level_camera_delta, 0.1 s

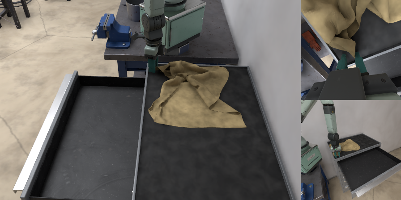R 12 723 983, 0 100 0, -31 0 -95, 26. Camera 850, 0 68 73, 100 0 0

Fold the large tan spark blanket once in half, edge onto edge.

R500476500
